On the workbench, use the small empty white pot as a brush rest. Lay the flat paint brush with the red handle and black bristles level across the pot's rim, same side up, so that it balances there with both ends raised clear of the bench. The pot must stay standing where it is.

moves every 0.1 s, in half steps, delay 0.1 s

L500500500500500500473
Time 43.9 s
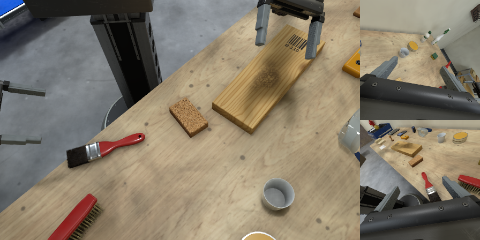C559 R413631333584552515512509401110e308612360 L544607348481547414409458497110e576559467

L491506494498504498500
L479518485497508495500
L461534473498518491500
L443546462497526487500
L425554459498532483500
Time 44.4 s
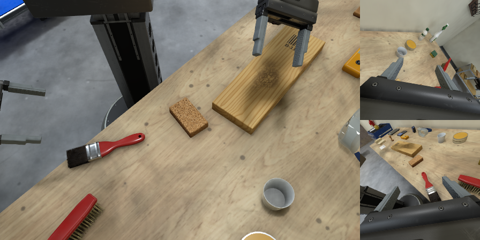C559 R413631333584552515512509401110e308612360 L536614342473547416407465510083e580564458

L414554462498534483500
L408550471498536483500
L404544478497536485500
L403542484499538485500
L402540488501536486500
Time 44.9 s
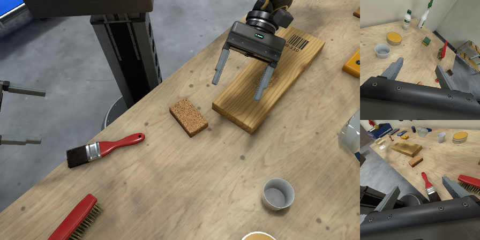C559 R413631333584552515512509401110e308612360 L515625336457550425410477536083e587580434

L402538490502536484500
L397538495502538484500
L396536497501538486500
L398534499501536486500
L395534503501536486500e453560381
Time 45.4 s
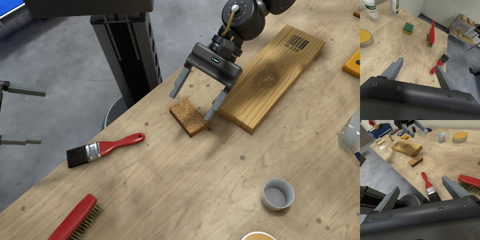C559 R413631333584552515512509401110e308612360 L490634334442557442423487563083e583601407

L394536505501536486500
L392538504501536486500
L392542506501536486500
L392544504501536486500
L392548504499536485500
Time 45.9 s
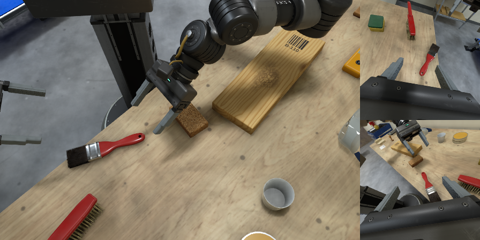C559 R413631333584552515512509401110e308612360 L461645334434566464448495585083e566613378

L397550503499534487500
L399558504499532487500
L416560499498526491500
L431560497497520493500
L451552497499512496500
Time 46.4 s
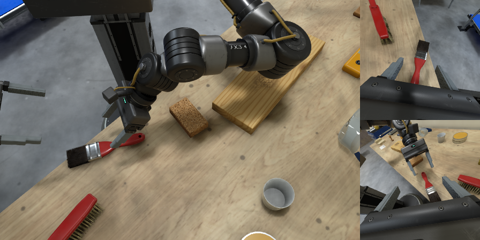C559 R412631333584552515512509401110e308612360 L440658334433571478468499595083e545624362

L470540497
L488526497
L496512499
hold
hold
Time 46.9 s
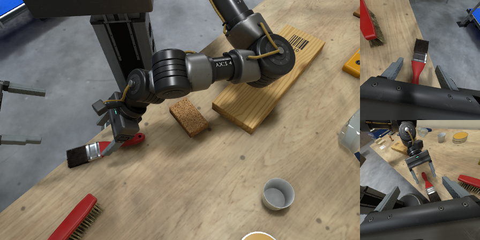C559 R413631333584552515512509401110e308612360 L436664333433572479470500595083e540628361

L486510497
L473524492
L461536489
L459540489
L465538490
L475534494
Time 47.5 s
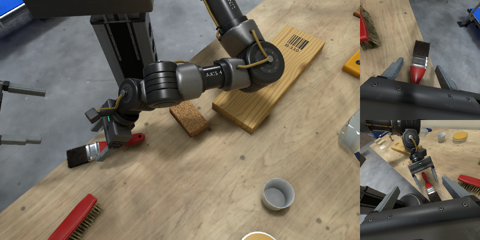C559 R413631333584552515512509401110e308612360 L429671331433572480470500595083e533634360

L484528496
L490520498
L494512499
hold
L500500500
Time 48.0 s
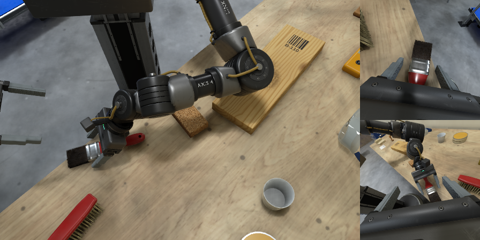C559 R413631333584552515512509401110e308612360 L425677330433572479470500595083e530637361

hold
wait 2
L500500500498500500460
L500500500498500500460
L500500502500500500460
L500500502500500500460
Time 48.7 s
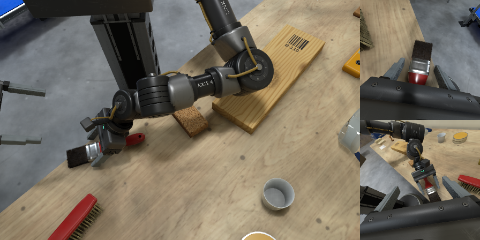C559 R413631333584552515512509401110e308612360 L425677330434572479470501595062e530637361

L500500500500500500460
L500500500500500500490
L500496500500500500490
L502480500500500500490
L504460499
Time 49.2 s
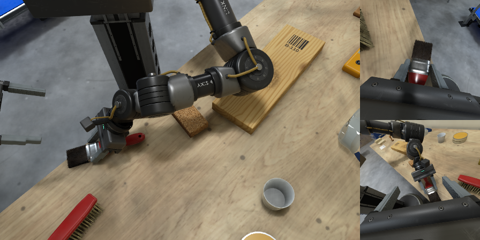C559 R413631333584552515512509401110e308612360 L426674330434572479470501595050e530636360

L509436496
L515422495
L520430492
L520452494
L513476497
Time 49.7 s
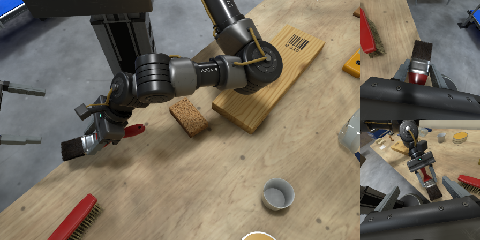C559 R413631333584552515512509401110e308612360 L430660329434572479470501595050e533626356

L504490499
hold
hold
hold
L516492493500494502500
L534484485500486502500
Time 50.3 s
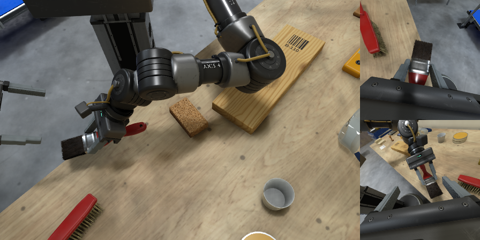C559 R413631333584552515512509401110e308612360 L430659329434572479470500595050e534625356

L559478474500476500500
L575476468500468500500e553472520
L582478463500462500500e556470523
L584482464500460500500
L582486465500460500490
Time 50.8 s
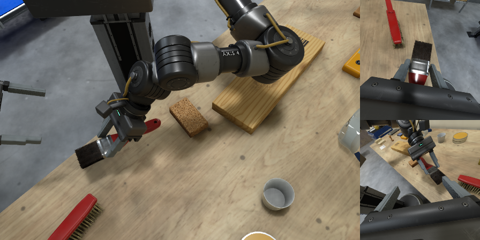C559 R413631333584552515512509401110e308612360 L448654321442571461445500583040e546619361

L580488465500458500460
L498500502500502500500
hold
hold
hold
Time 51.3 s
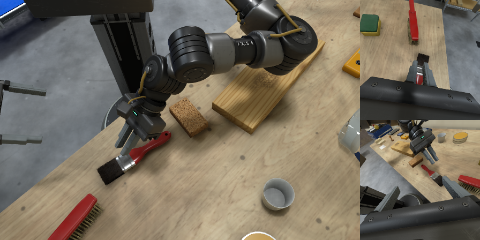C559 R413631333584552515512509401110e308612360 L452653320444571458440500580000e549618362

L500500502
L502500502500500500540
L508506510500500500540
L517516522500500500540
L528532537500502500540
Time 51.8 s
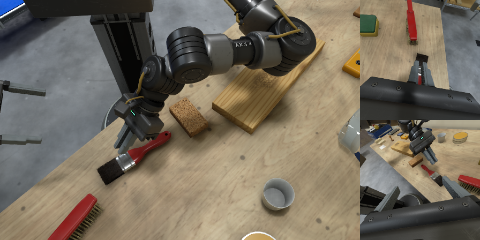C559 R413631333584552515512509401110e308612360 L453654321444571458440500580030e550619364

L535544547500502500540
L528546539500502500538
L513540523
L501526506
L498514502
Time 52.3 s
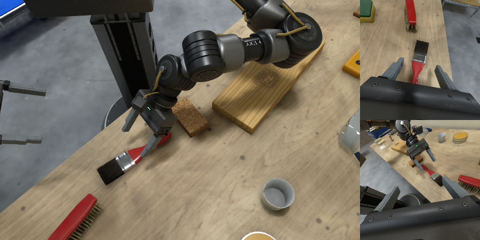C559 R413631333584552515512509401110e308612360 L458663329444571458441500580083e556625373

hold
hold
hold
hold
L486510489500502498500
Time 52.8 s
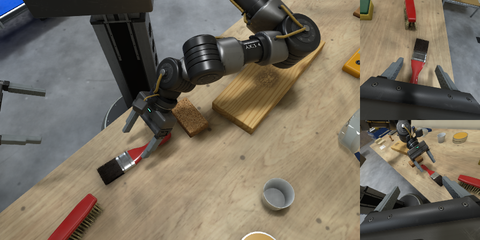C559 R413631333584552515512509401110e308612360 L458664329444571458441500580083e556626373

L474524480
L465536474502504498500
L467540474502504500500
L470538479500504500500
L477534485
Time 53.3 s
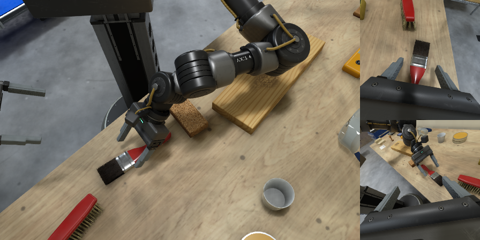C559 R413631333584552515512509401110e308612360 L452671324443572461443499582083e549632370

L484526490
L491518494
L497512497
hold
L500500500
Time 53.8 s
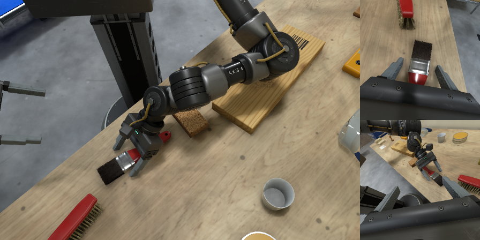C559 R413631333584552515512509401110e308612360 L449677321443572461443500582083e546635370

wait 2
L500500500500500500460
L500500500500500500460
L500500500500500500460
L500500500500500500460
L500500500500500500460
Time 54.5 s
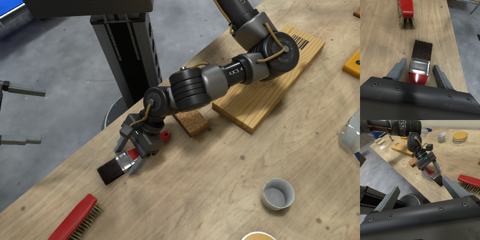C559 R413631333584552515512509401110e308612360 L449677321443572461443500582051e546635370

L500498500500500500460
L500498500500500500490
L500500500500500500490
L500490500500500500490
L502472500
L506446499
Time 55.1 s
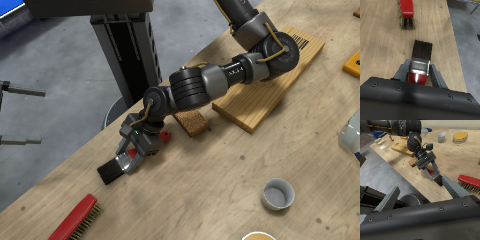C559 R413631333584552515512509401110e308612360 L449675321443572461443500582050e547633369

L513426497
L518426494
L520440492
L515464495
L509482498
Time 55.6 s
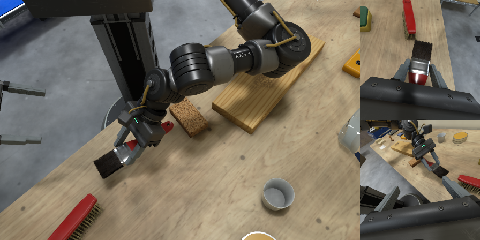C559 R413631333584552515512509401110e308612360 L453660320443572461443500582050e549623365

hold
hold
L514492493500494500500
L532484487500486500500
L552476477500476500500
L566474472500468500500
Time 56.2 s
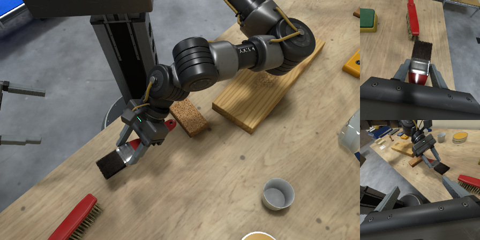C559 R413631333584552515512509401110e308612360 L457657318445572457438500579050e552620367

L573476467500462500500
L575482468498460500500
L573486469498460500500
L573486469500460500500
L573488469500460500500
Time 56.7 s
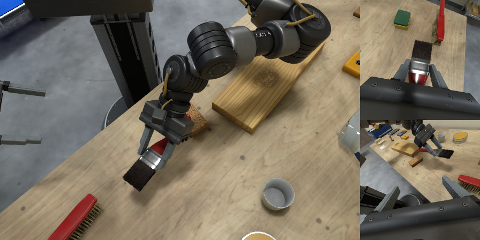C559 R413631333584552515512509401110e308612360 L477652310464572441415500552050e559615371

L570492473500460500500e516466504
L570494473498458500500e515458499
L569494475498460500500e509452498
L569496475500460498500e506450491
L569496475500460500500e500446492
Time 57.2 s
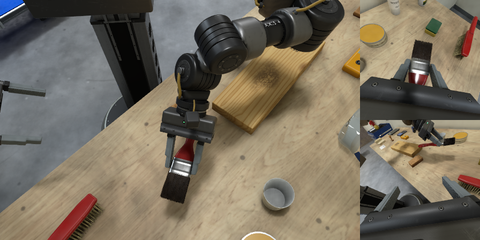C559 R413631333584552515512509401110e308612360 L495650304486571431402500520050e562605371

L569498475500458500500e499448487
L571500475500458500500e497448487
L573502476500460498500e493452486
L576502474500460498500e491450486
L578504474500460498500e489452485
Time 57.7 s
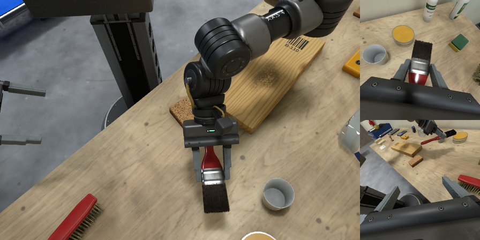C559 R413631333584552515512509401110e308612360 L511651298508571430401500488050e562593368

L578506473500460500500e489458487
L575506476500464500500e490458490
L566506478500468500500e488462491
L553506483498476498500e489476493
L538506488500484498500
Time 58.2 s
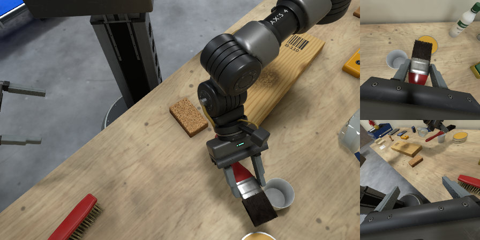C559 R413631333584552515512509401110e308612360 L529652292529571436409500458050e559583366

L520504494500492500500
hold
hold
hold
hold
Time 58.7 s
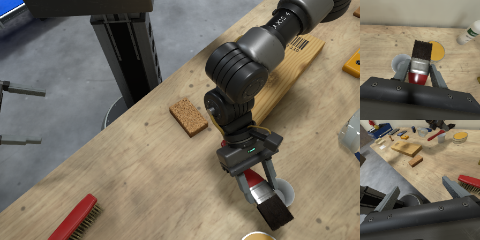C559 R413631333584552515512509401110e308612360 L533653291532571437411500454050e559583366

hold
L516502500
L533504499
L546508498
L549510499
L546514498
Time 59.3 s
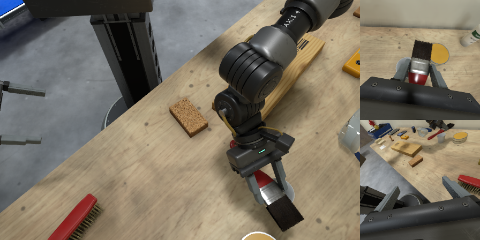C559 R413631333584552515512509401110e308612360 L540655291533571438411500454050e564585371

L537518498500502500500
L527524500
L518526500
L512524501
L504520501
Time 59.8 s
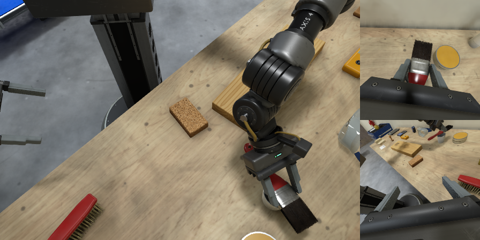C559 R413631333584552515512509401110e308612360 L547660291532571437411500454050e568589375

L502516500
L500510500
L500506500
hold
hold
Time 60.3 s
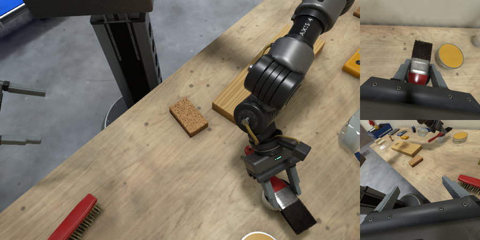C559 R413631333584552515512509401110e308612360 L547663291532571437411500454050e568590375

hold
L500500500500500500532
hold
hold
hold
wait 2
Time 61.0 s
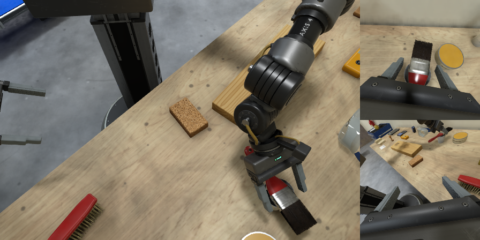C559 R413631333584552515512509401110e308612360 L547663290532571437411500454082e568590375

L497490503
L496476509
L492456519
L486436527
L481420539e503454505
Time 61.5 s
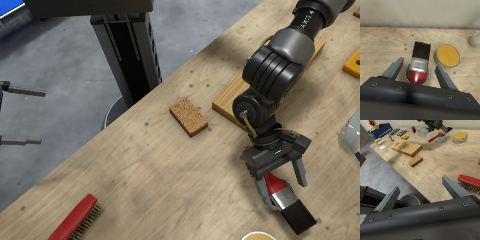C559 R413631333584552515512509401110e308612360 L546655294532571437411500455082e569587376

L474408552e497432503
L470408559e491418502
L470416559e487414503
L476436550e483420502
L485456538e485432505
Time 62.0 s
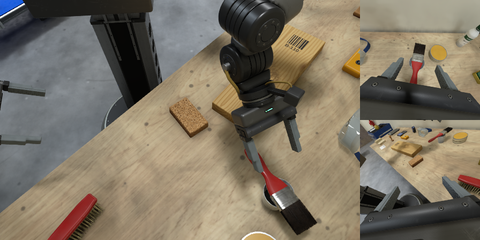C559 R413631333584552515513509401110e308612360 L539635307532571437411499455082e567569378

L491474523
hold
L500498502
hold
hold
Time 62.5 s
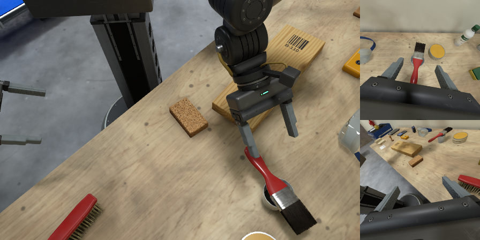C559 R413631333584552515512509401110e308612360 L538632309532571437411500454082e566563379

hold
hold
hold
hold
hold
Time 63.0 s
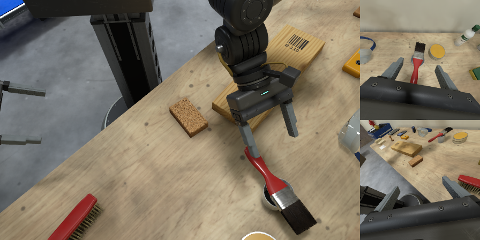C559 R413631333584552515512509401110e308612360 L538632309532571437411500454082e566563379

hold
hold
hold
hold
hold
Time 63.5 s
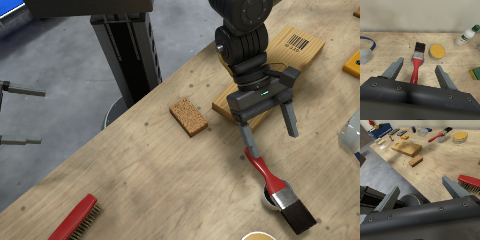C559 R413631333584552515512509401110e308612360 L538632309532571437411500454082e566563379

done
